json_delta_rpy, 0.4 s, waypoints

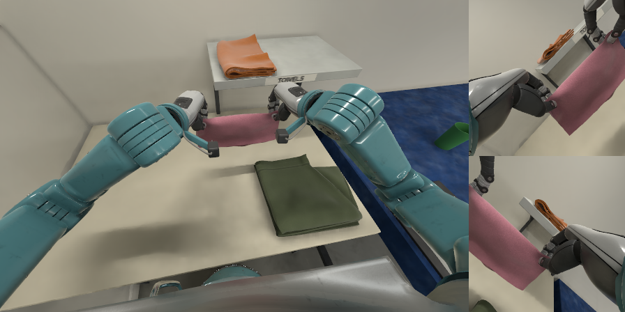R 494 -171 278, 43 5 -90, 89 10 44, 2, tips 15 41 122, 21 57 125, 4 58 124. L 487 28 278, 43 -11 -90, -87 21 -44, 4, tips 19 -40 123, 21 -61 126, 4 -59 125. Base. Head -8 52. Camera 138 -10 570, 61 -8 -79, -14 -99 0

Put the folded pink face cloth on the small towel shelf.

{"right": {"position": {"x": -0.6, "y": 0.1, "z": 103.6}, "rotation": {"roll": -0.1, "pitch": -0.5, "yaw": 0.0}, "grip": 0.00, "thumb": {"thumb_x": 1.4, "thumb_y": 10.9, "thumb_z": -3.9}, "index": {"index_x": -0.5, "index_y": -10.1, "index_z": -4.0}, "middle": {"middle_x": 0.4, "middle_y": -4.1, "middle_z": -1.7}}, "left": {"position": {"x": -0.6, "y": 0.4, "z": 103.7}, "rotation": {"roll": 0.4, "pitch": -0.1, "yaw": -0.1}, "grip": 0.00, "thumb": {"thumb_x": -2.4, "thumb_y": -13.5, "thumb_z": -5.1}, "index": {"index_x": -0.7, "index_y": 11.9, "index_z": -4.5}, "middle": {"middle_x": -0.3, "middle_y": 5.4, "middle_z": -2.1}}}
